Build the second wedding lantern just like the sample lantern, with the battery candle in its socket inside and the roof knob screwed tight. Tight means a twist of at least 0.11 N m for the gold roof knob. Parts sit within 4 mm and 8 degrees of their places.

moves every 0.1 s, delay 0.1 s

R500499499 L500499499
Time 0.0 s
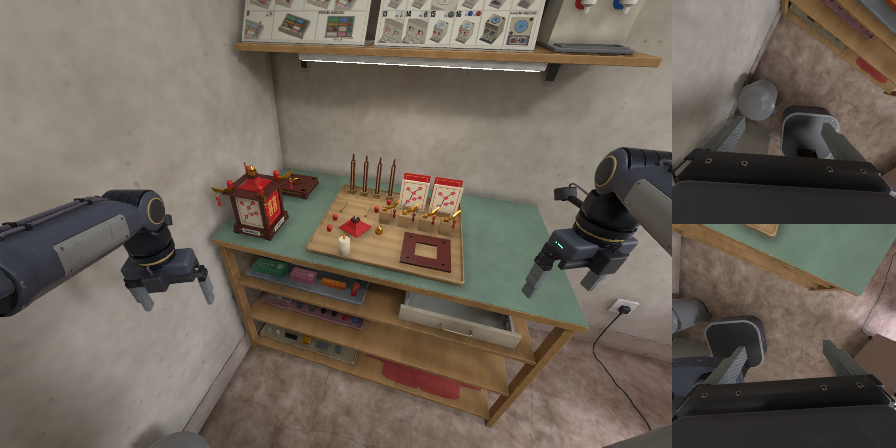C536 R602605340500600499599500514110e576542266 L419624347500600500599500514110e419545271 E492537

R500498499 L500498499
R500493499e500494500 L500493499e500494500
R499487499e500487500 L500487499e500487500
R499480499e500480500 L500480499e500480500
R499476499e500478500 L500476499e500478500
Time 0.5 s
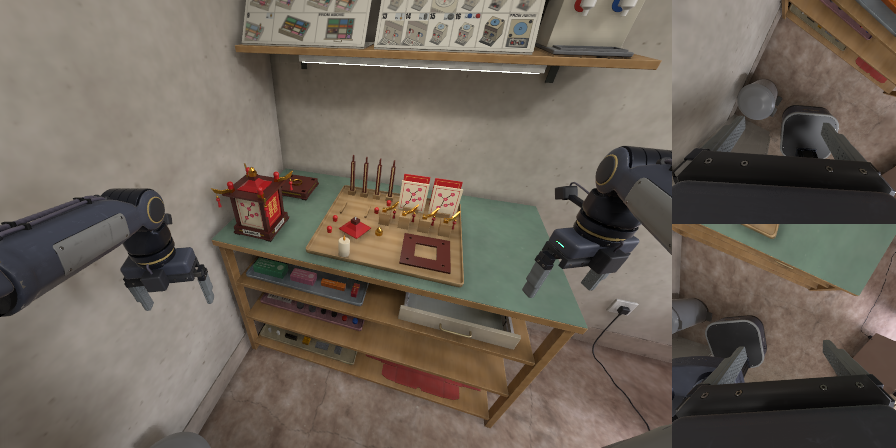C536 R602604340500600499599500514110e576542266 L419624347500600500599500514110e419545271 E492537

R500471499e500478500 L500471499e500477499
R500473499e500478500 L499473499e500478499
R500476499e500478501 L499477499e500478500
R500479499e500478501 L500479499e500479501
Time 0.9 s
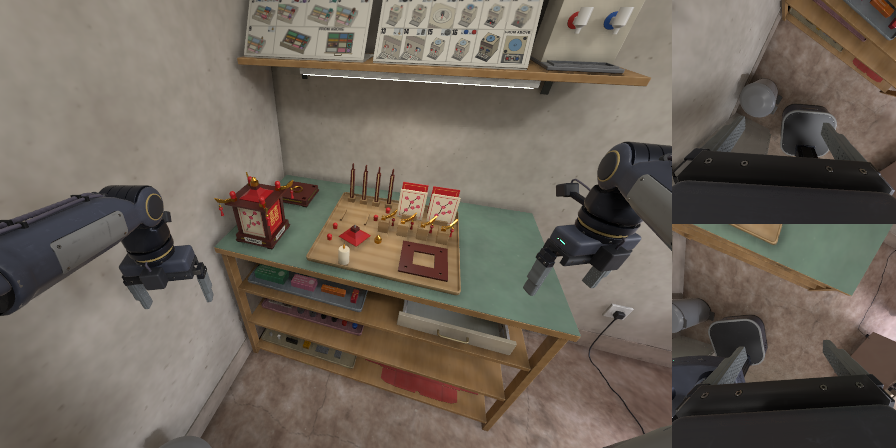C536 R602603340500600499599500514110e576542266 L419622347500600500599500514110e419545271 E492537

R500479499e500479500 L500478499e500479501
R500478499e500479500 L500478499e500479500
R500478499e500478500 L499479499e500478501
R499477499e500478500 L500478499e500478501
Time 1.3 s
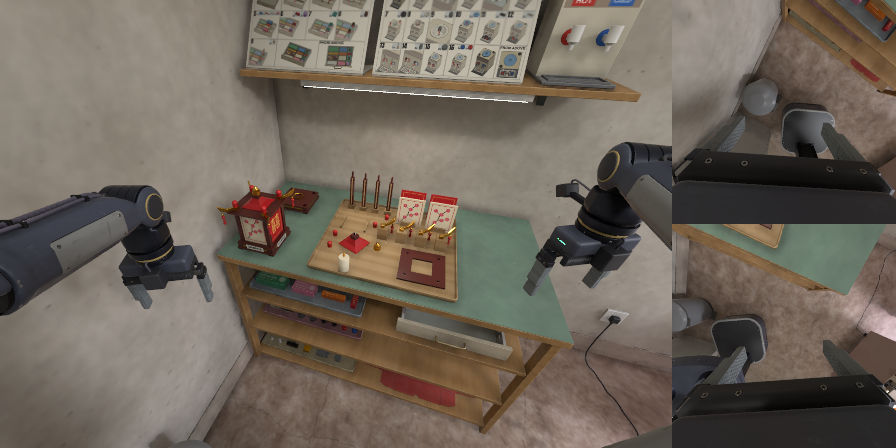C536 R602603340500600499599500514110e576542266 L419622347500600500599500514110e419545271 E492537

R500478499e500479500 L500478499e500479501
R500479499e500479500 L500478499e500479500
R500478499e500478500 L499478499e500478501
R499478498e500478500 L500478499e500478501
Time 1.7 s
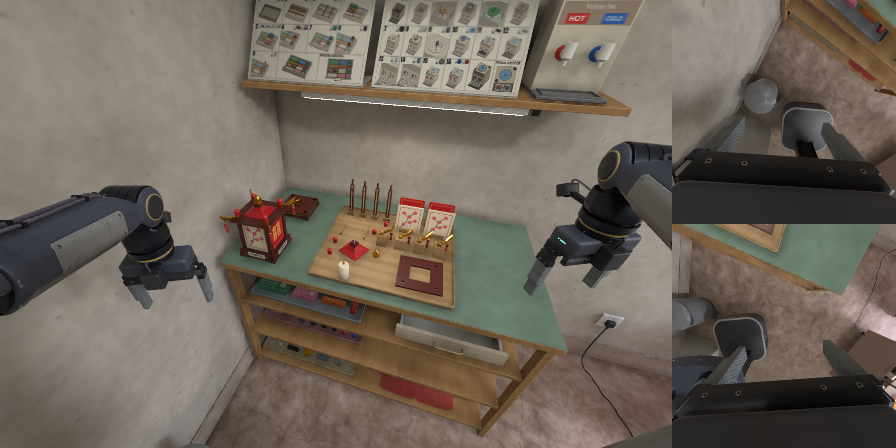C536 R602603340500600499599500514110e576542266 L419622347500600500599500514110e419545271 E492537

R499477499e500478500 L500478499e500478501
R500479499e500478500 L500479499e500478501
R500484499e500479501 L499484499e500479502
R500490498e500484500 L500489499e500485502
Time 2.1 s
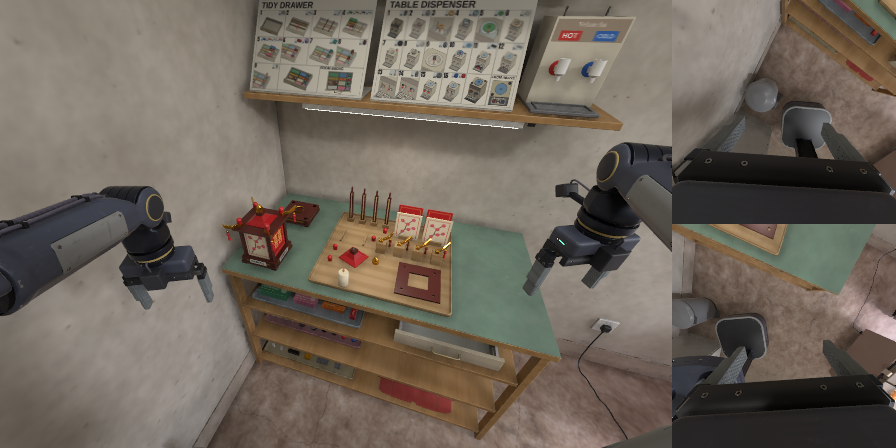C536 R602603340500600499599500514110e576542266 L419623347500600500599500514110e419545271 E492537

R500495499
hold
hold
hold
